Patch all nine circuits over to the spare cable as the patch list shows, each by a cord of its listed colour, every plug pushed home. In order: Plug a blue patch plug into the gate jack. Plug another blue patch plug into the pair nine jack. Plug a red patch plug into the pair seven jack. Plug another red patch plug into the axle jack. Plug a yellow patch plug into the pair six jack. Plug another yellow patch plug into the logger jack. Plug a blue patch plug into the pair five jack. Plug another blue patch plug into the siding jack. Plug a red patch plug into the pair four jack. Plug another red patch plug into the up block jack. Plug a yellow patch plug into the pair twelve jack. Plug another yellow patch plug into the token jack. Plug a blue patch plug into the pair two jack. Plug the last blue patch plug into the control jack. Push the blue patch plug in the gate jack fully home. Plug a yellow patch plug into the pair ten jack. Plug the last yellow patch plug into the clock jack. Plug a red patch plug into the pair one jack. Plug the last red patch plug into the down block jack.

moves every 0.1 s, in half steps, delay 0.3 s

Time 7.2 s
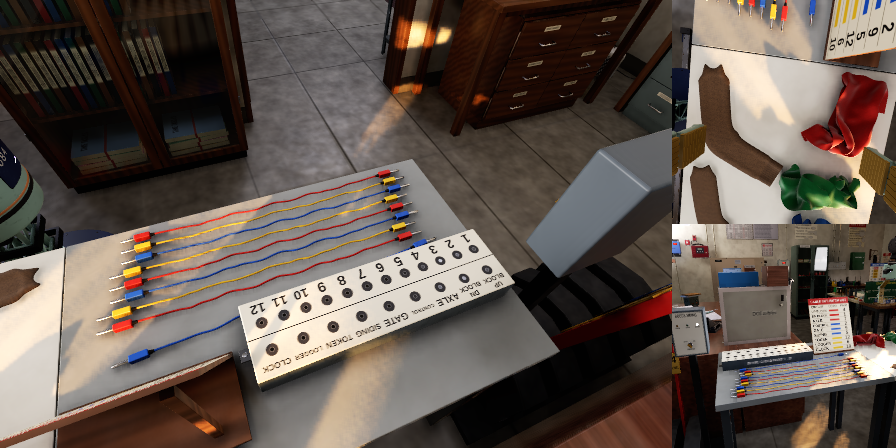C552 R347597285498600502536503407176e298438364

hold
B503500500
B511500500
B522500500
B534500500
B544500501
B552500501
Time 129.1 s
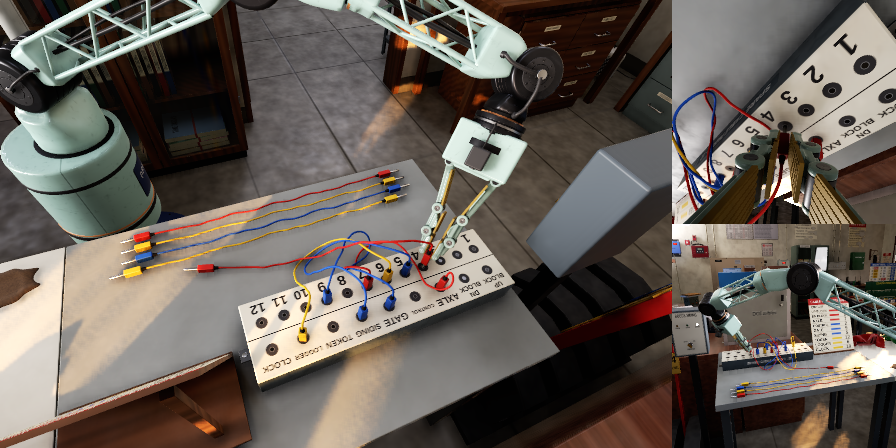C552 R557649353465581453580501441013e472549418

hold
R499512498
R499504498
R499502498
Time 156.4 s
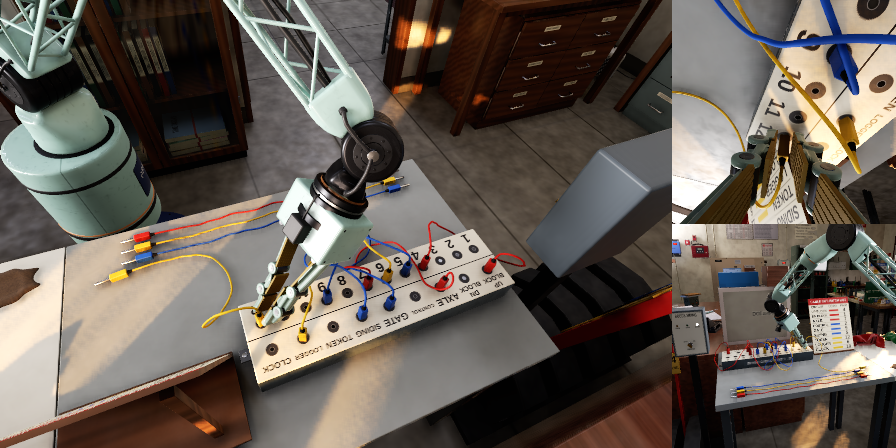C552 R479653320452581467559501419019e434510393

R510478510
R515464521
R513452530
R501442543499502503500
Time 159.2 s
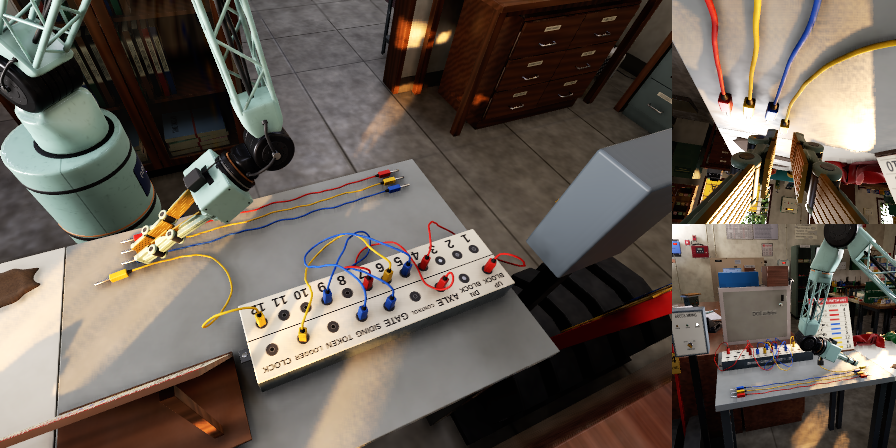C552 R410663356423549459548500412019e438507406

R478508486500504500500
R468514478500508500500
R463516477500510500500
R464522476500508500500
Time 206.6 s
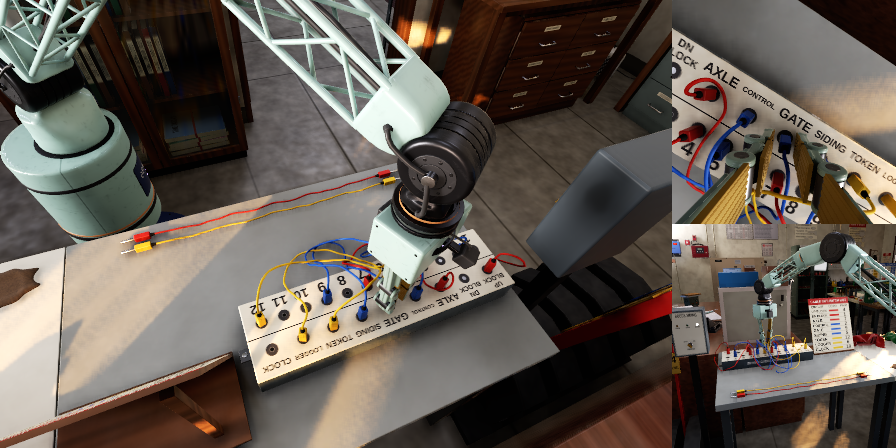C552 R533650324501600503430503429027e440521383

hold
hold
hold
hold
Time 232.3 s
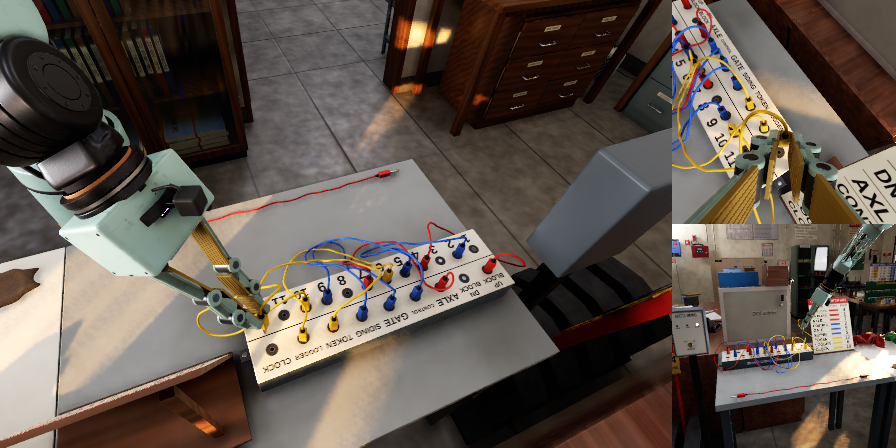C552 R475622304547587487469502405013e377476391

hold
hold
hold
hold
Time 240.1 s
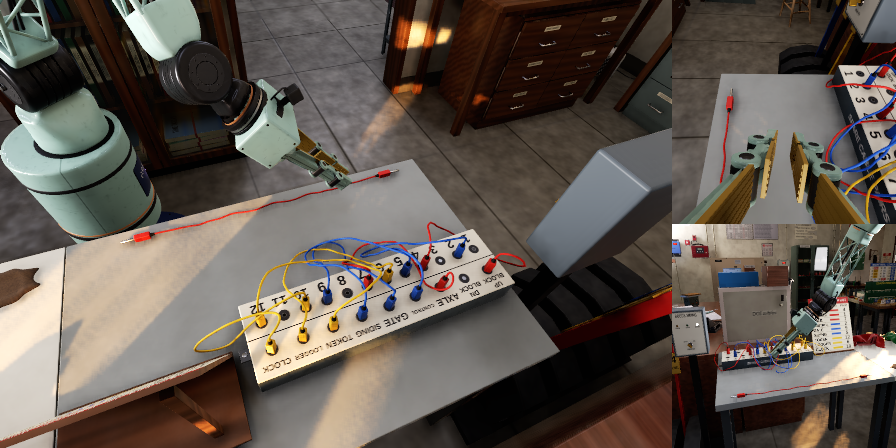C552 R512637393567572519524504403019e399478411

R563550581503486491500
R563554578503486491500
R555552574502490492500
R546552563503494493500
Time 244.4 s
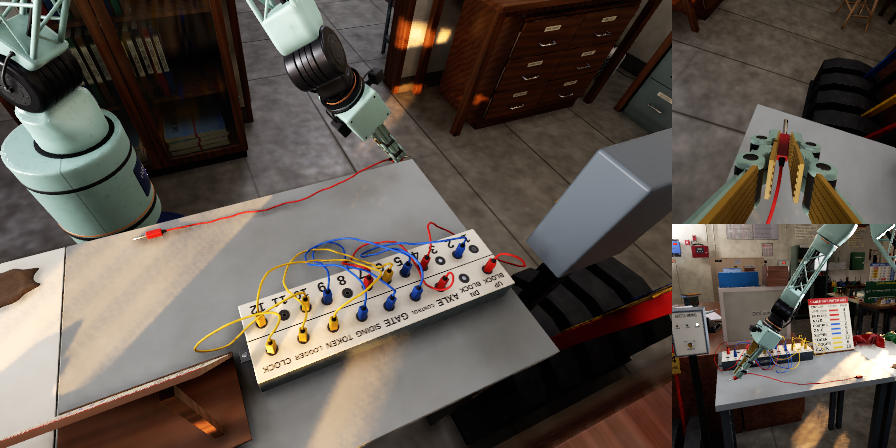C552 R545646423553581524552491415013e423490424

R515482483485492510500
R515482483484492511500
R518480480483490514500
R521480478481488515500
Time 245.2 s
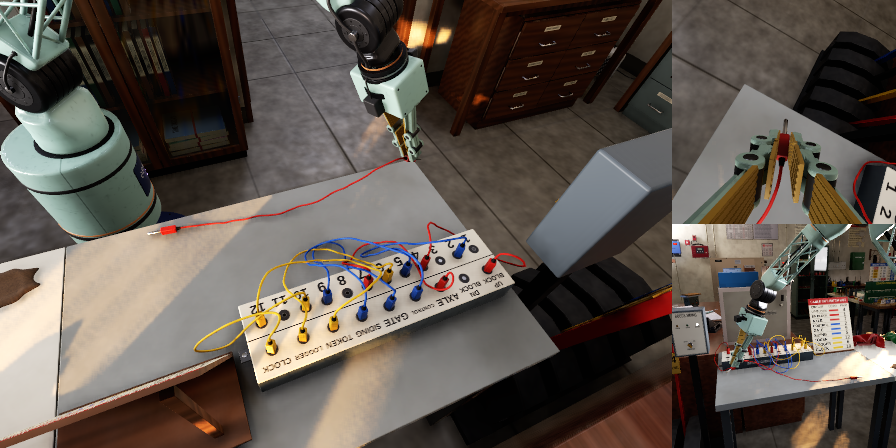C552 R553638415535593511566484427013e427492428

R531476467470484520500
R532478466470484520500
R532480466469484521500
R532484466469484521500
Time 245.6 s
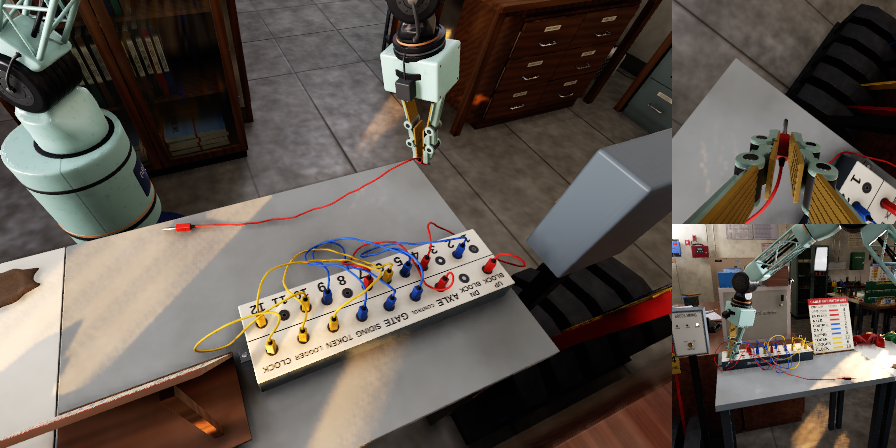C552 R559632408520598496577482439013e435498430

R532484466469484521500
R533486467470482520500
R533486467469482521500
R535488469468482520500
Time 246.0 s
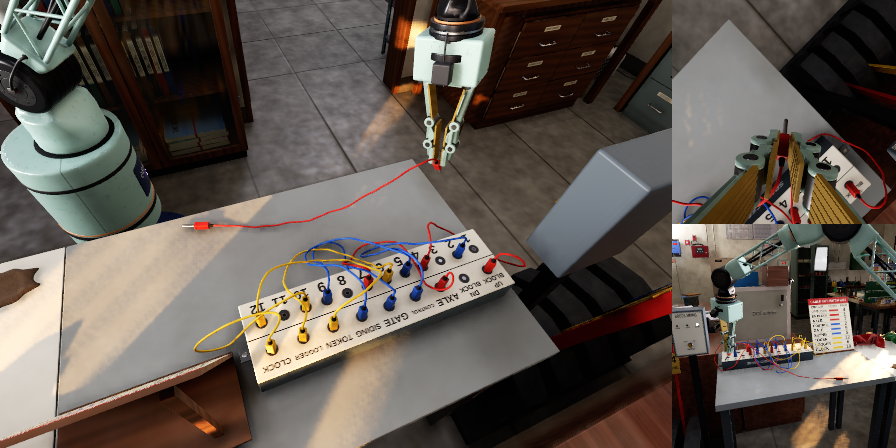C552 R566628400506597479586484452013e446508433

R534492472469482521500
R535494469469482521500
R536496468469482521500
R536498471470484520500
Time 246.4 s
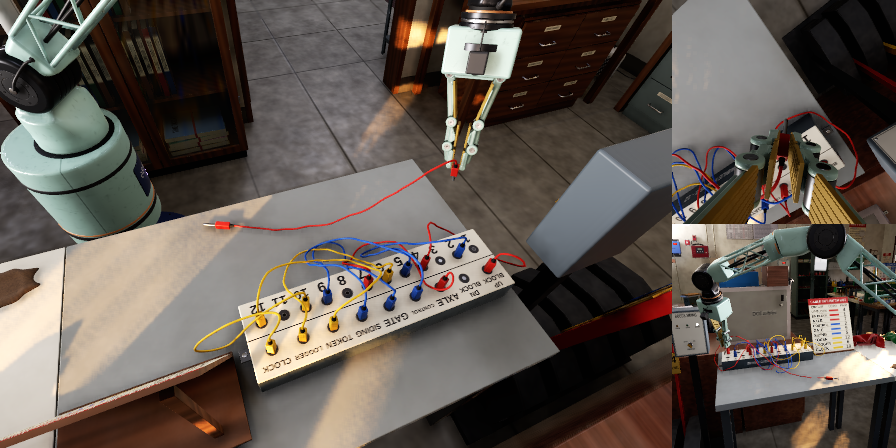C552 R573625394496592460594489466013e458521437

R537502472471484518500
R537506472477488516500
R534508475482490512500
R529512478
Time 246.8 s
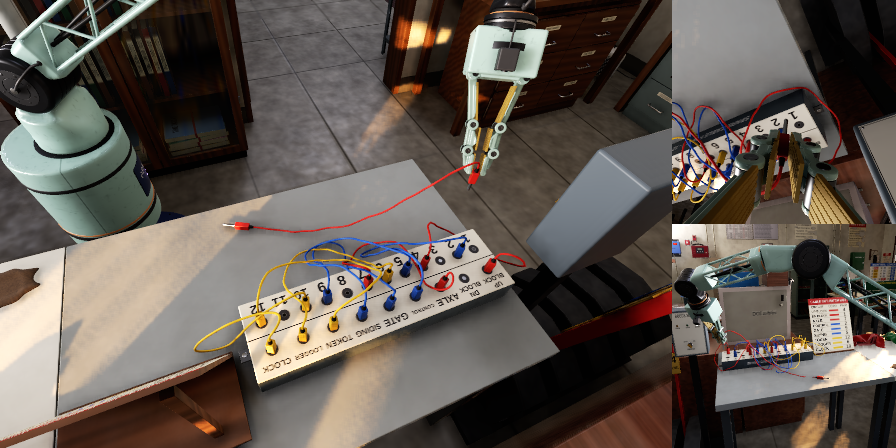C552 R581624387490582444598497479013e469537441

R521512485494496502500
R513508494
hold
hold
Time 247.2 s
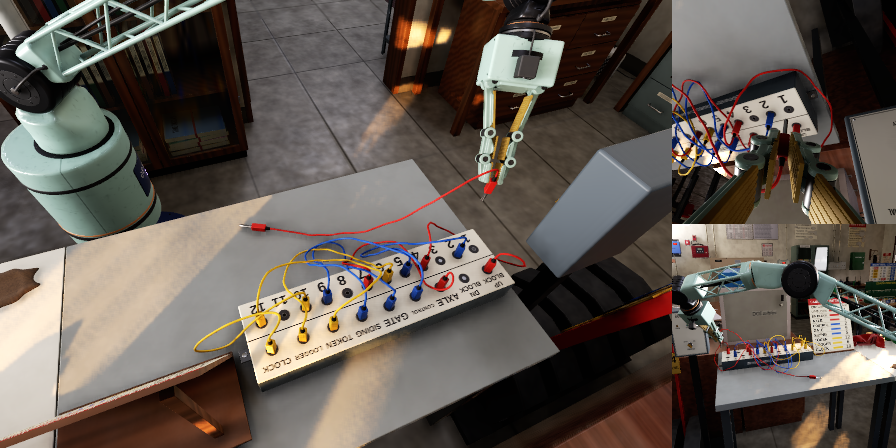C552 R587625382488577437598501482013e476550441

hold
hold
hold
hold
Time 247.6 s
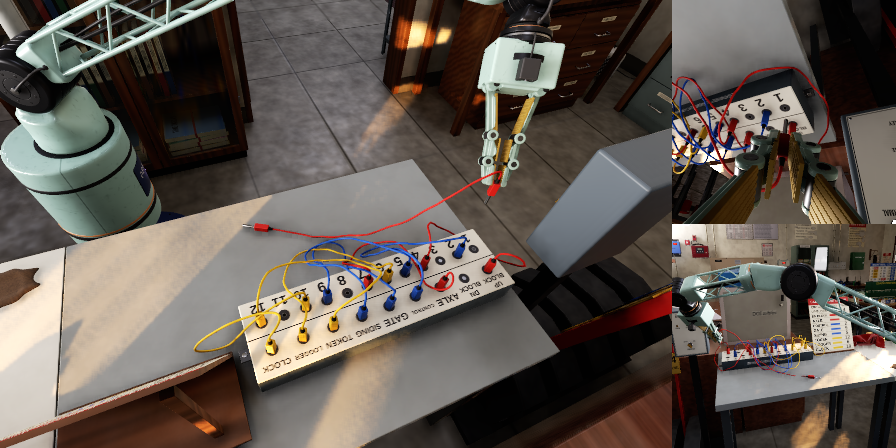C552 R587625382489576436599501483013e476549441

R497502485
R493504468
R490510451
R490518444
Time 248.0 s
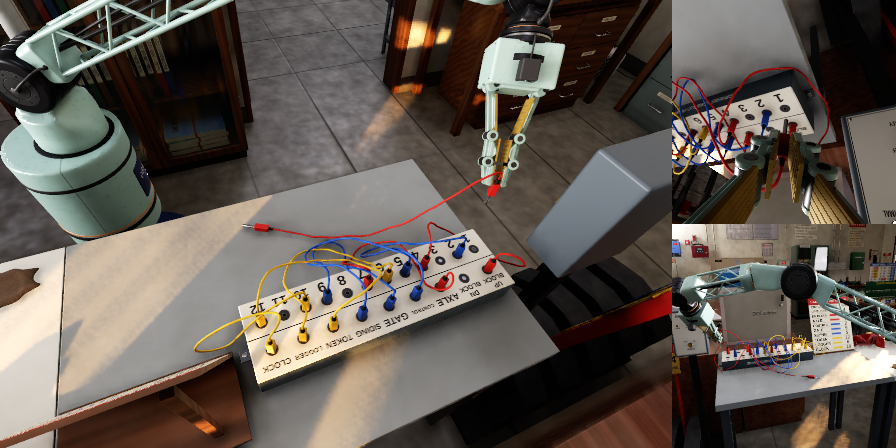C552 R587625381488576436599501483013e476549441

R490538444
R493556454
R497562475
R499560491
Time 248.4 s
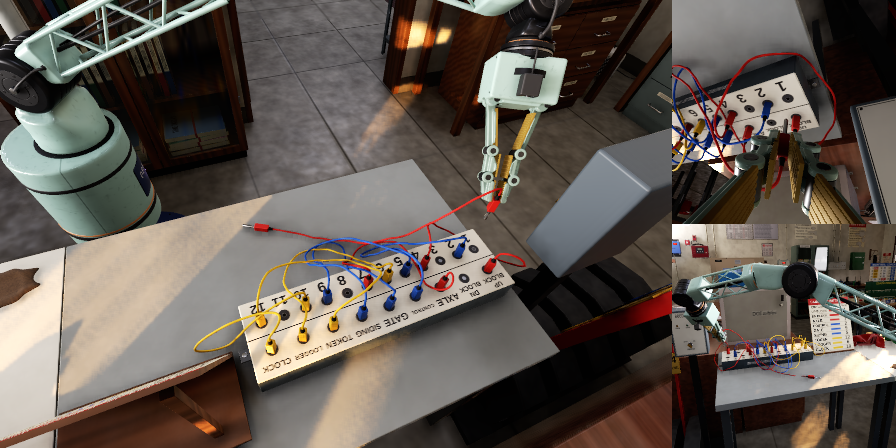C552 R585630370488577437599502483013e475549434

R500546500
R500534500
R501524502
R501522502
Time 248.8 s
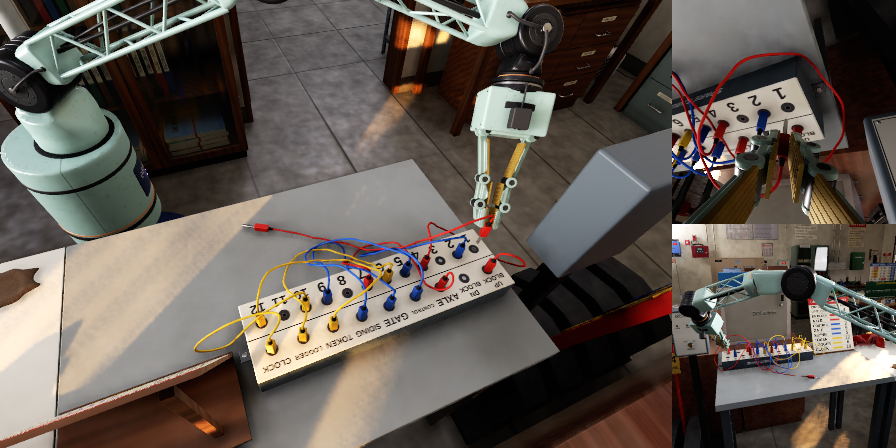C552 R584642367488576436599501483013e476552433

R498522501
R500526500
R500530500
R501534502
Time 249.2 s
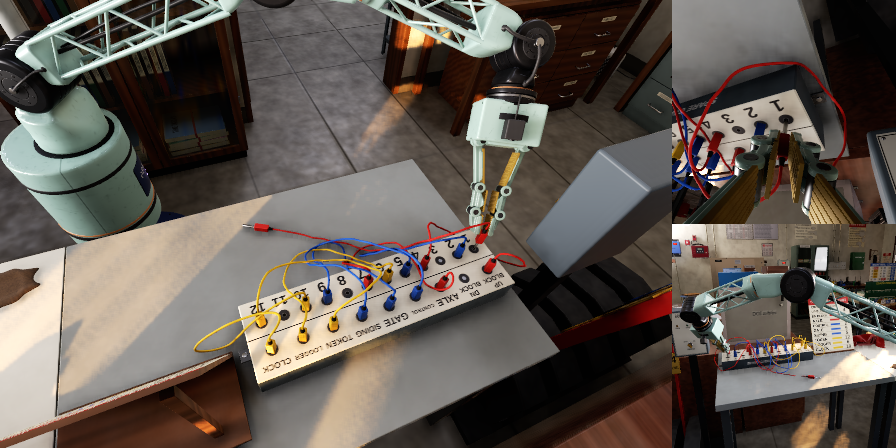C552 R584647367488576436599501483013e477553433

R500536500
R498536501
R500528500
hold
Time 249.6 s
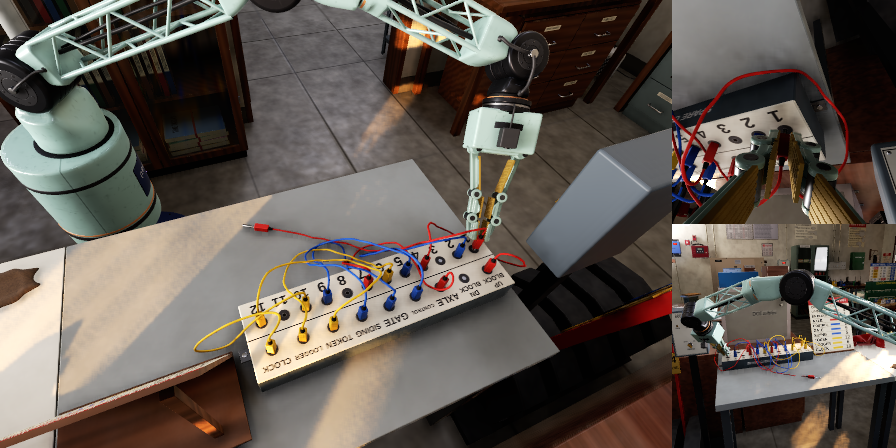C552 R584652367488576436599501483013e478556433

R500512500
R500504500
R498502501
hold
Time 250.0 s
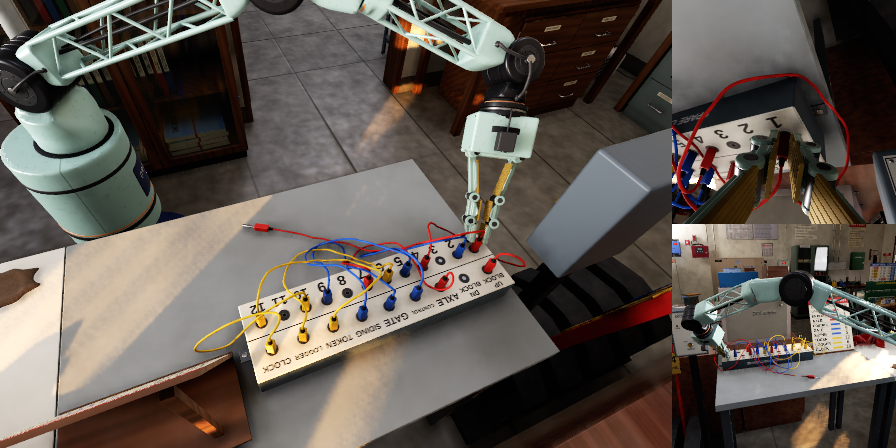C552 R584653367488575435599501483013e478556433

hold
R501502502501500502514
R501500502501500502506
hold
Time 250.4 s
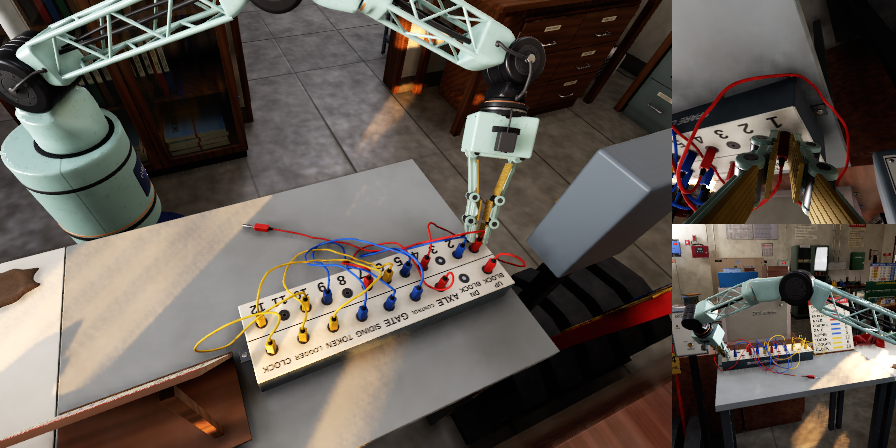C552 R584653367489576436599501484013e478555433

hold
hold
hold
hold
hold
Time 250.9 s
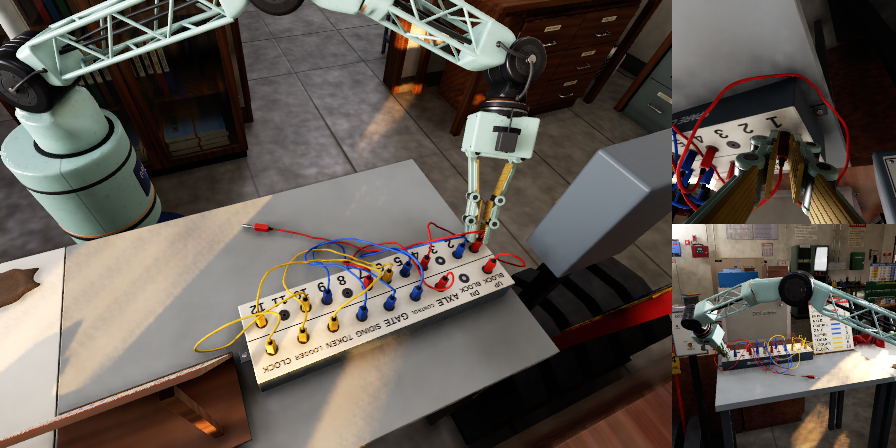C552 R585653367488576436599501484013e478556433

R499494503
R501486512
R500472524
R499460537
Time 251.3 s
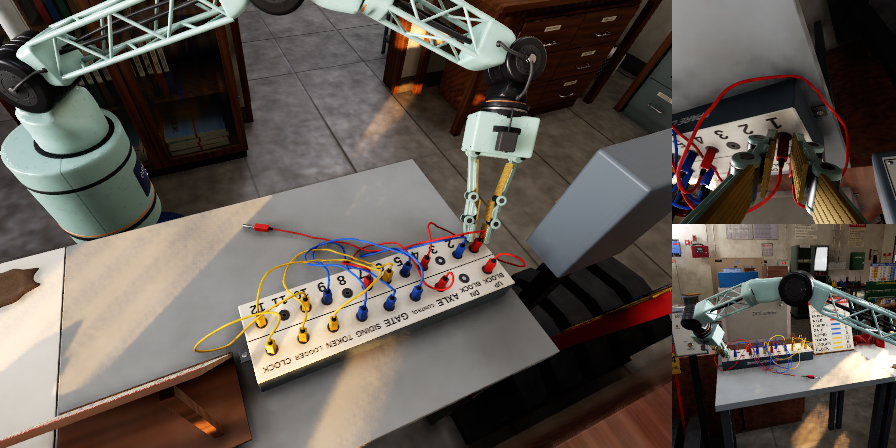C552 R585653367488576436599502484019e478556433

R487448548500506500500
R468440556503512501500
R450442554506522501500
R438454540507532503500
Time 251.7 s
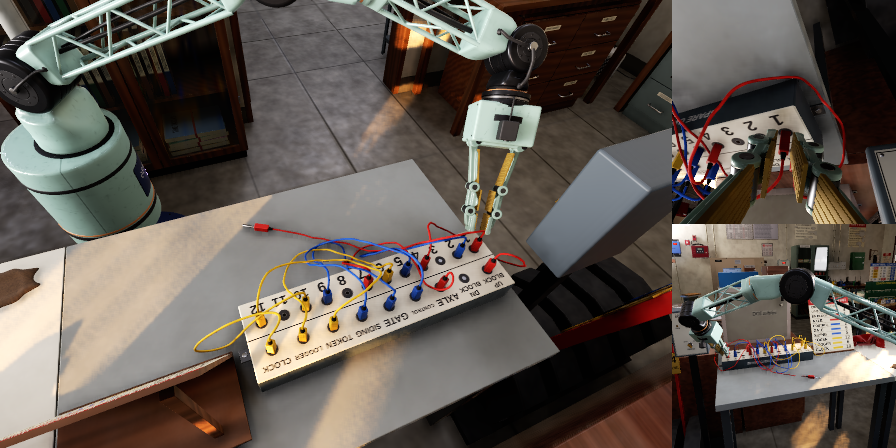C552 R584647373488576436599501483019e476551437

R432472527508540504500
R424480516507542507500
R421482508506542508500
R421492501504544509500
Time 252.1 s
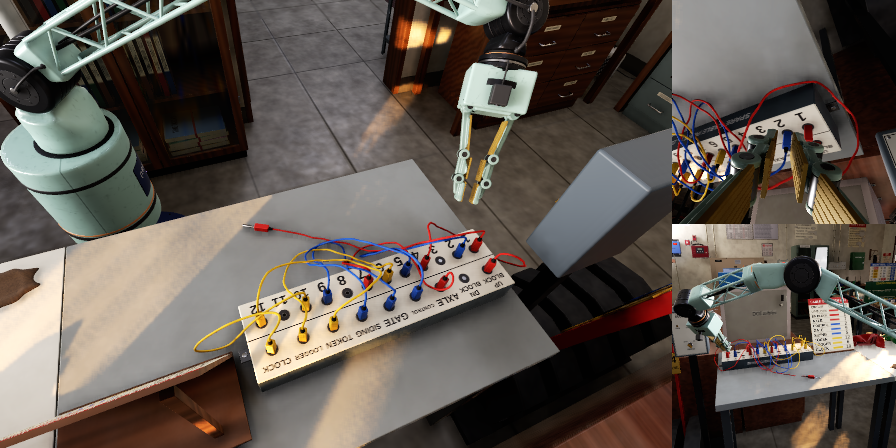C552 R574636383479578441595501468019e473543440

R420500497502544511500
R419504495502544511500
R419506495502544511500
R419510492501542512500
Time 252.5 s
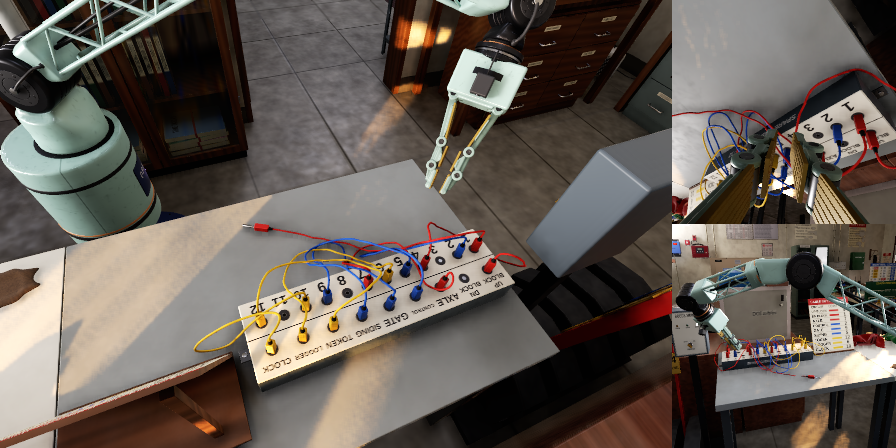C552 R558633384462579452581504442019e471541435

R420514489499542513500
R420514489497542514500
R421516487499542516500
R422520488499542516500
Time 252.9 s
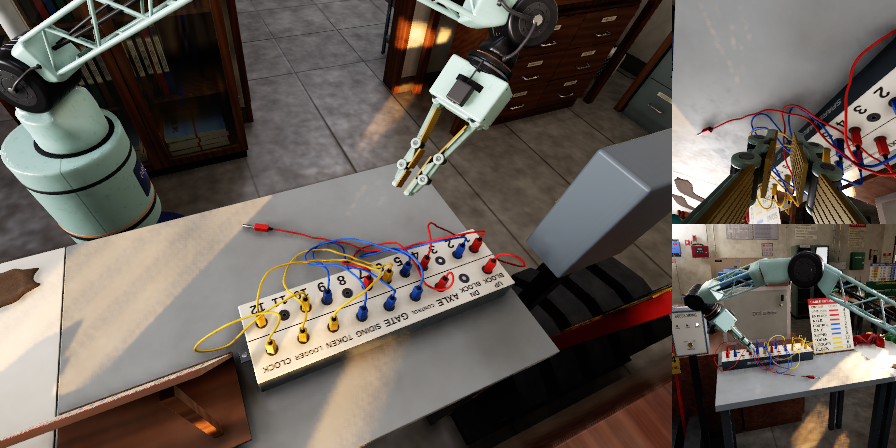C552 R541635383446577465562508422019e470540429

R422526488497540517500
R421530491495540518500
R421534491494540519500
R421536491494538519500
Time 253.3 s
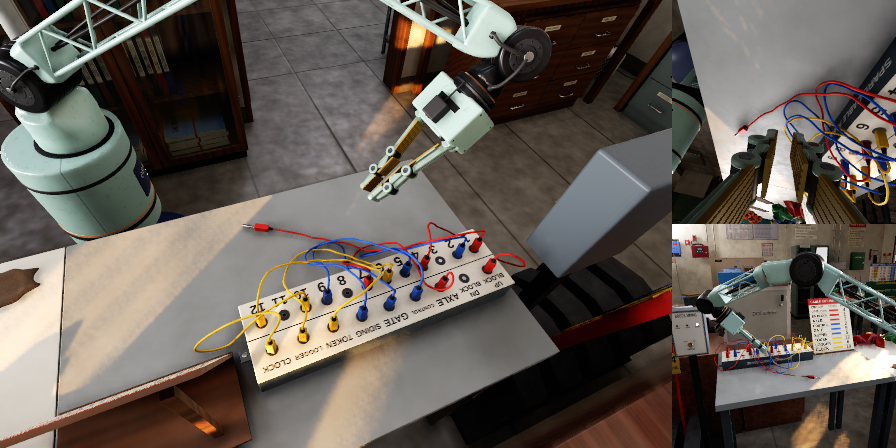C552 R525638380432571480536509407019e469541420

R421540491495538521500
R421544494493536522500
R421552494493534522500
R420556499494528519500
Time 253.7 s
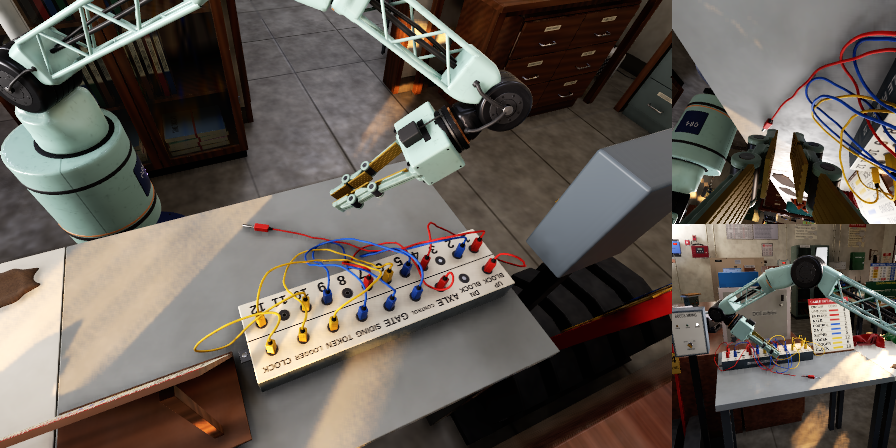C552 R508645378421562496510507401019e468544411

R427552499496520512500
R440544505499512506500
R457534505
R473526504500502500500
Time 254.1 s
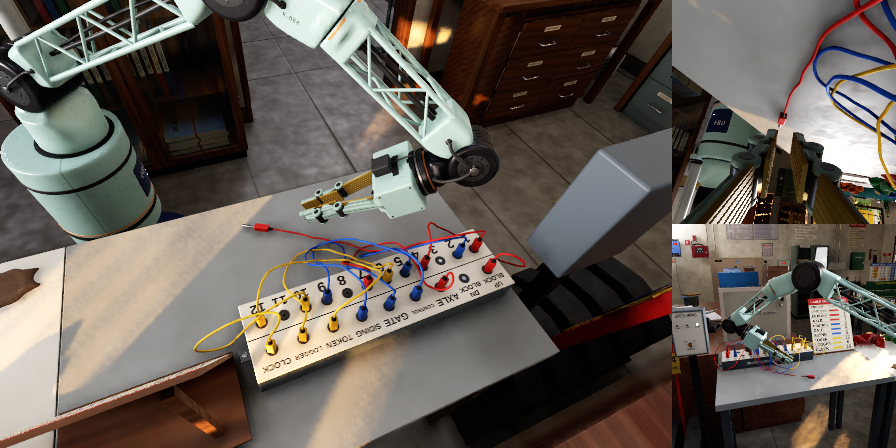C552 R491656377414550511488501401019e467548402

R485514503
hold
hold
hold
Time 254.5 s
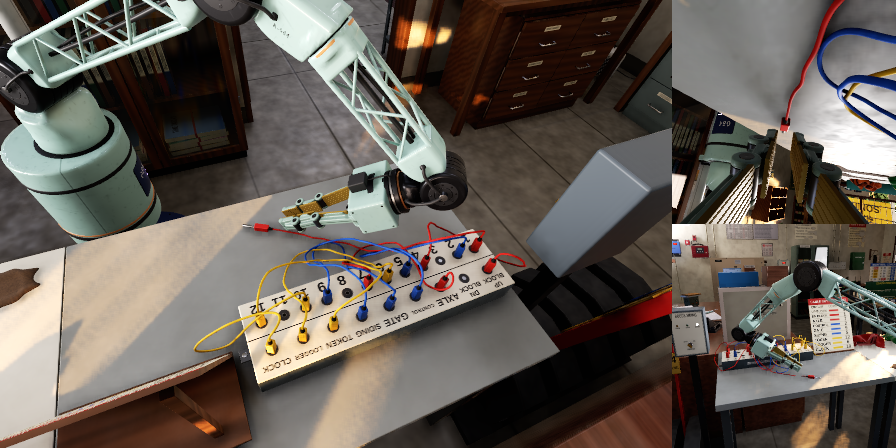C552 R483663378414549514484501401019e467547401

hold
R488504501
R478508503
R465512505
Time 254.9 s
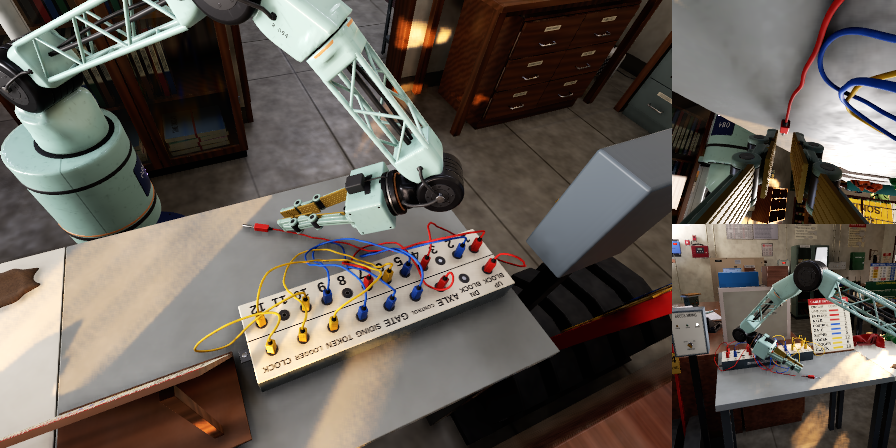C552 R482663378414549514484501401019e466547401

R458516507499498498500
R460522505
R467524505
R479522502
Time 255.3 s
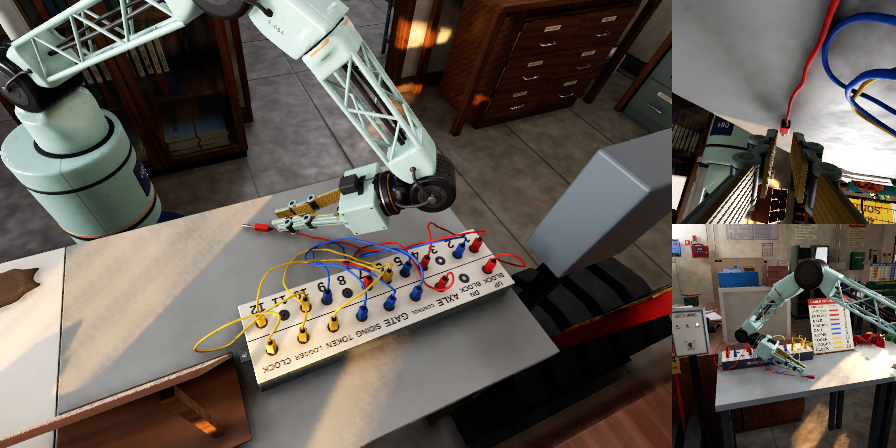C552 R477665379414549514484501401019e464544401

R488516503
R496510501
hold
hold
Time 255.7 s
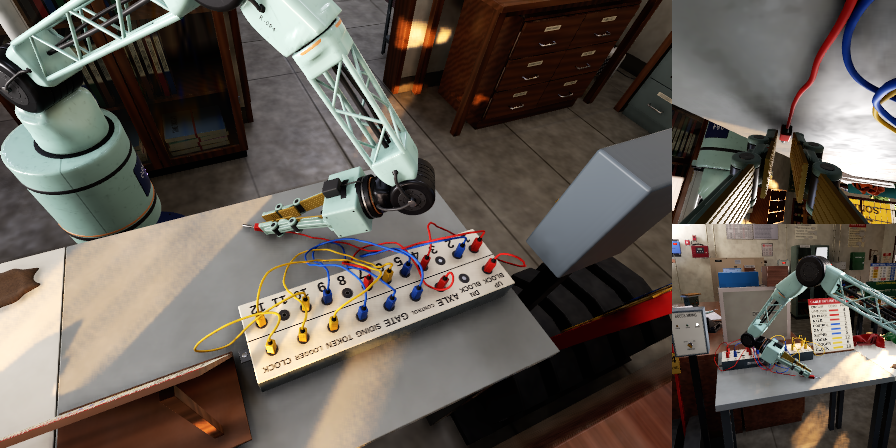C552 R471670380414549513485500401019e464543401

R500500500500500500481
hold
hold
hold
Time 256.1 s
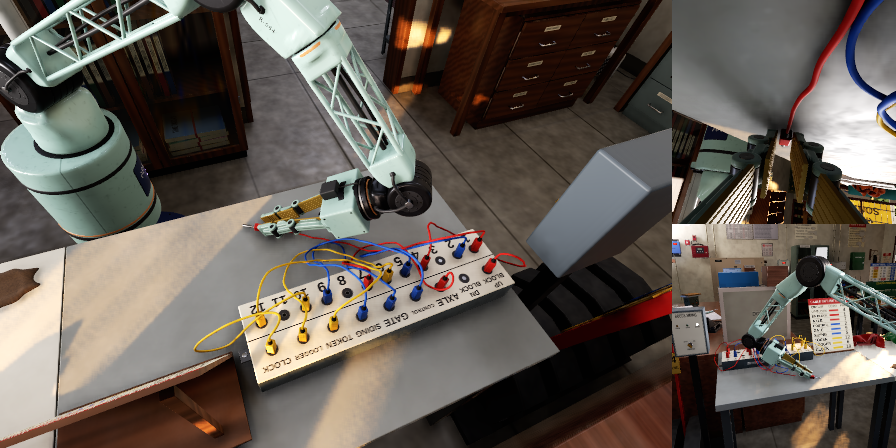C552 R470671380414549513485500401019e464543401

hold
hold
R502488499
R504474499
R510458500
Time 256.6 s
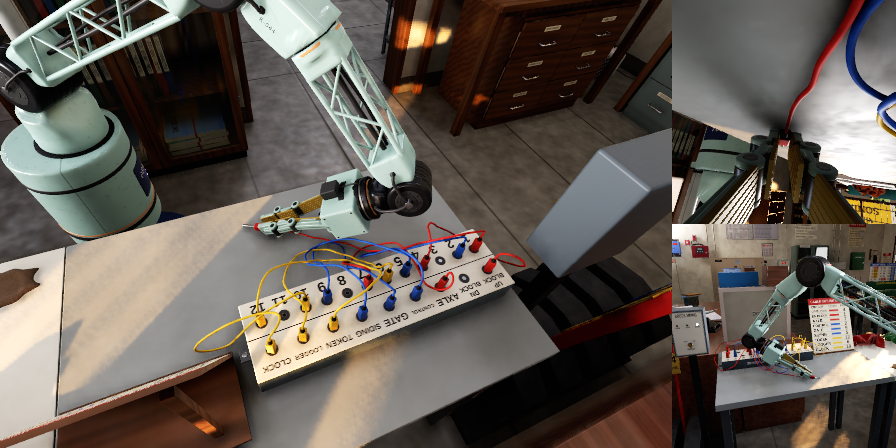C552 R470671380414549513485500401013e464543401

R518446502501498497500
R539438497503496491500
R560434493503496483500
R571440483504494473500
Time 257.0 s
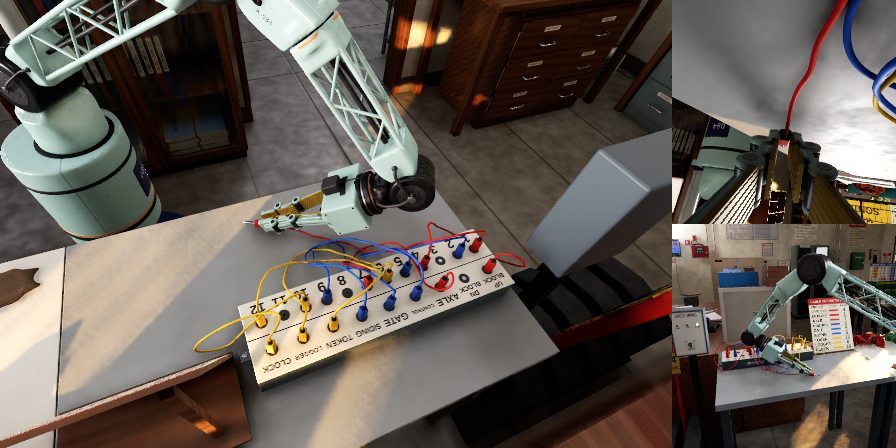C552 R472664380414550513485500401013e462538402

R572448477505492468500
R571454476506492462500
R572458475504492461500
R571460469504490461500
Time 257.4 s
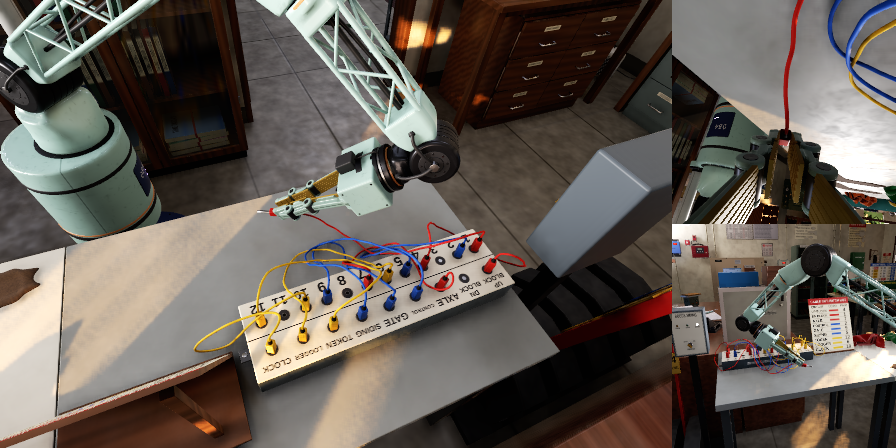C552 R484651377422562511490505401013e456529404

R569464463504490461500
R566466462503492459500
R564468463503492459500
R566468462503490459500
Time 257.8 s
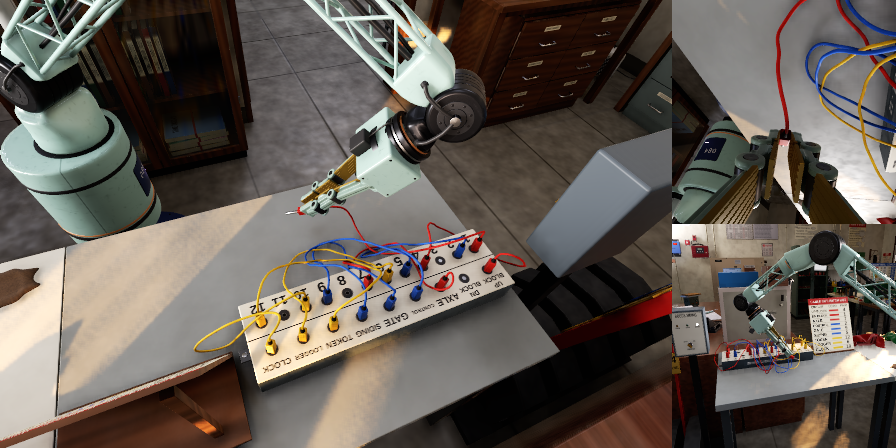C552 R499642372440579509499510401013e449519404

R569468460505490458500
R568468458505492458500
R567470456505492458500
R570474457504492456500
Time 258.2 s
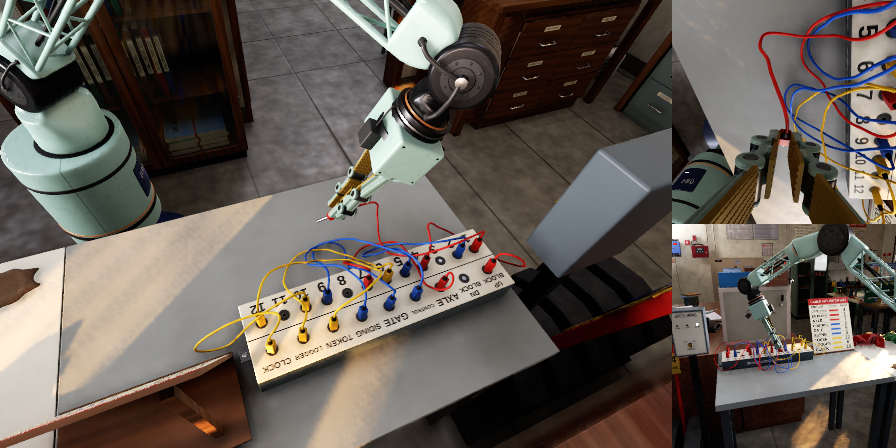C552 R513634364462592509508513401013e441512402

R572474456504492456500
R571476459504492456500
R569480460503492459500
R572484463505492458500
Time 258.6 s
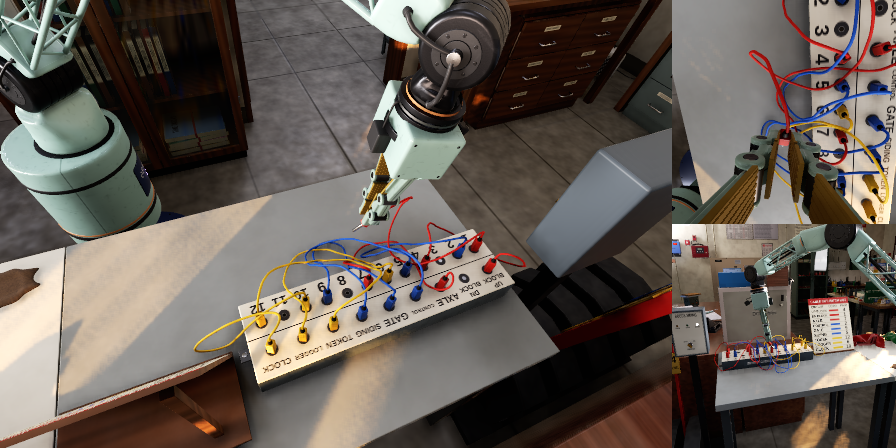C552 R528628356487599511518513403013e434507398

R573488465505492458500
R574492464504492456500
R574494466504492456500
R573498469503494459500
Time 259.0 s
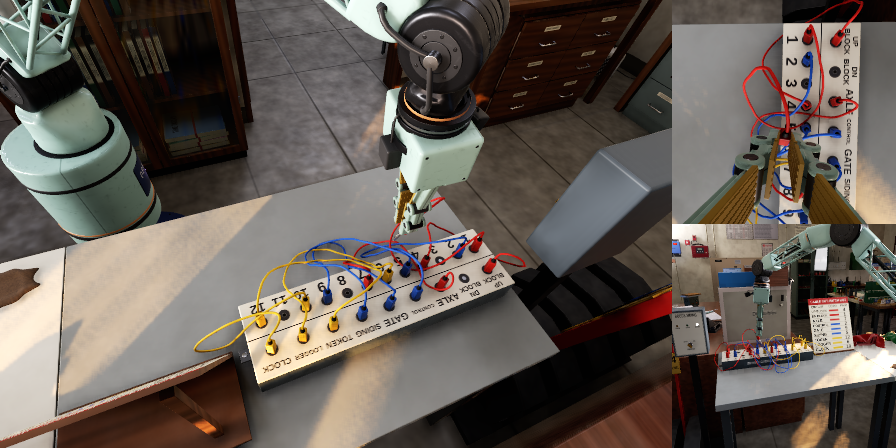C552 R543623348513598515528511405013e430506393

R574500474505494465500
R570504481504496473500
R561508487
R545508496500502490500
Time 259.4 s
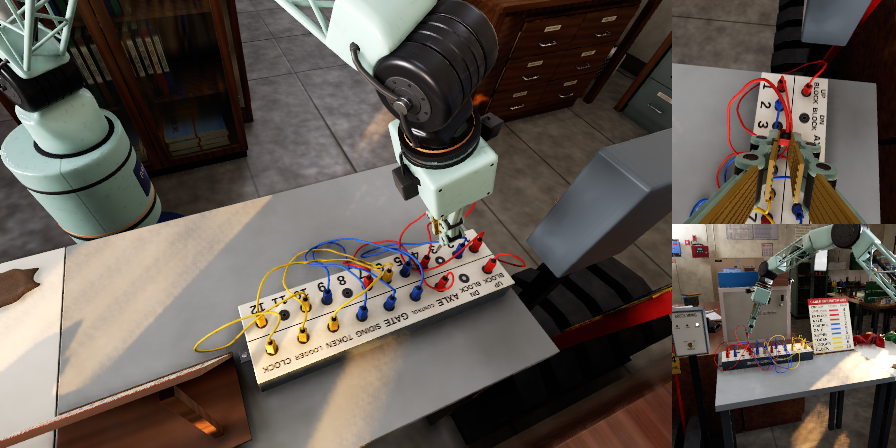C552 R558622342536591519536505407013e430509387

R531506496
R515502497
hold
hold
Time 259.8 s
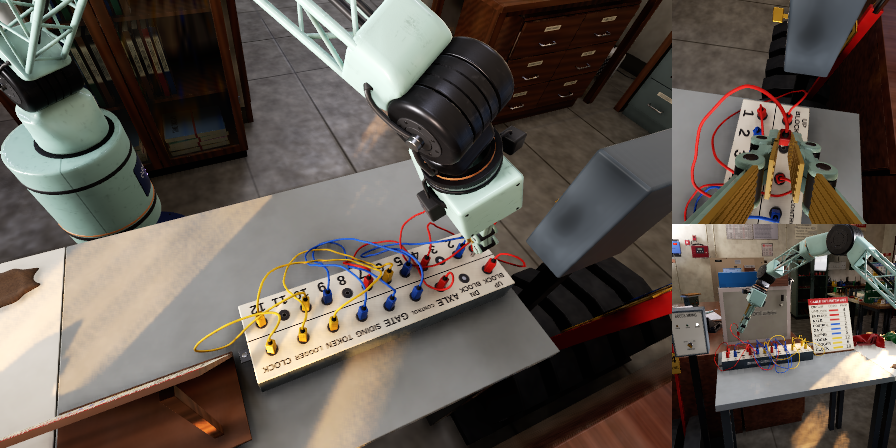C552 R569623340544587521538504407013e434514384

hold
hold
hold
hold
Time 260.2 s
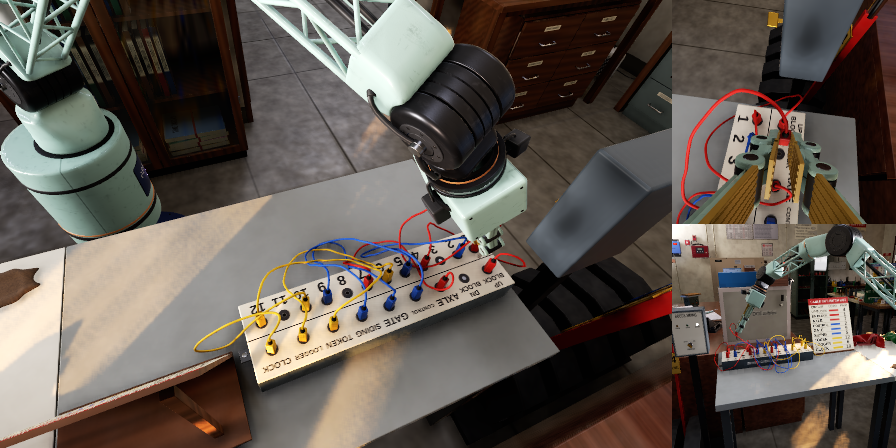C552 R570623339545587521537503407013e434514384

R501514502
R499528503
R498544501
R497552499
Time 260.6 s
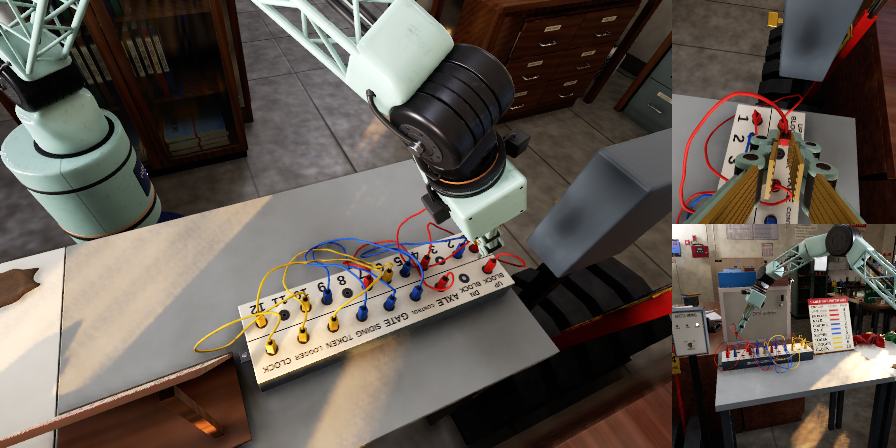C552 R570623339545587521537503407013e434515384

R502556499
R502554499
R500544500
R498536501
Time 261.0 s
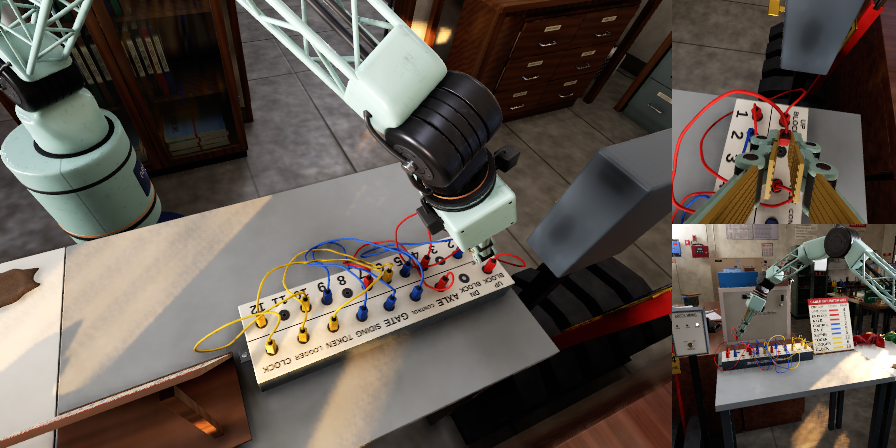C552 R570632340545587521537503407013e436518383

R500526500
R500520500
R500520500
R501524502
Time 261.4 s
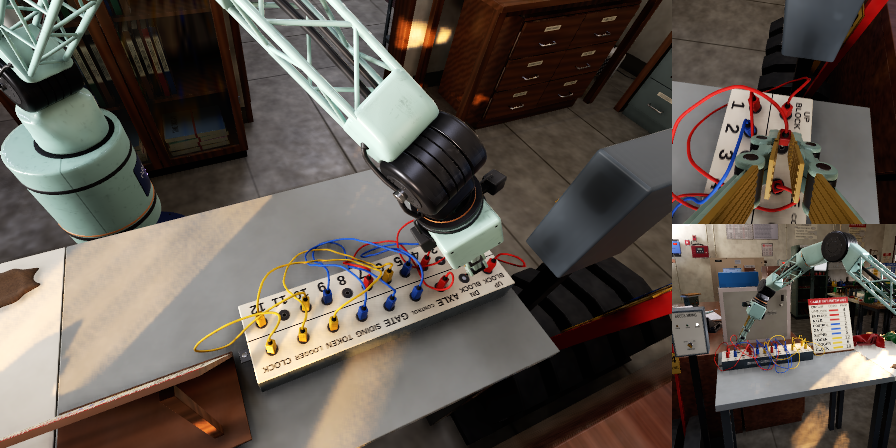C552 R570641340545587521537503407013e438521381

R501530502
R501534502
R500538500
R501538502
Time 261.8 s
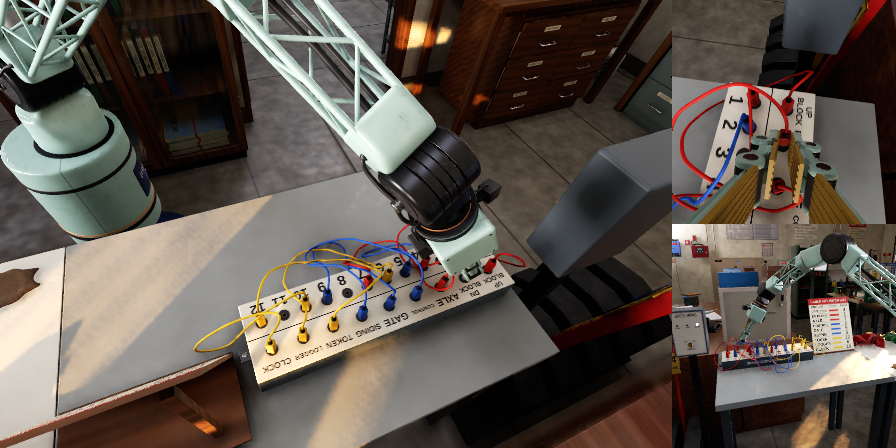C552 R570646340545587521537503407013e440522381

R503532501
hold
R503512501
R503504501
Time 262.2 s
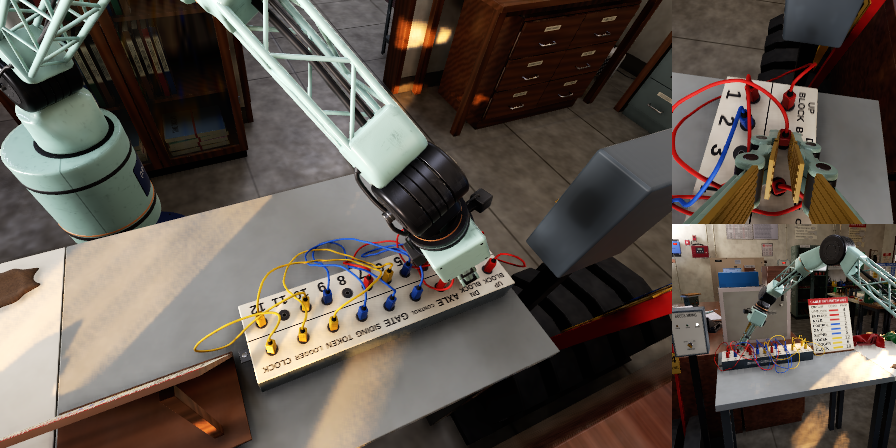C552 R570650340547586521537503407013e440524380

R503502501
hold
hold
R500502500500500500514
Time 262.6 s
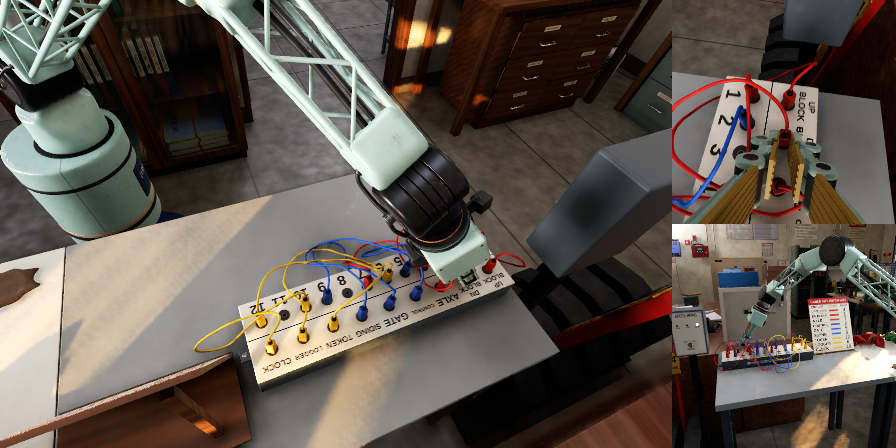C552 R570650340545587521537503407013e440524380

R500502500500500500506
hold
hold
hold
hold
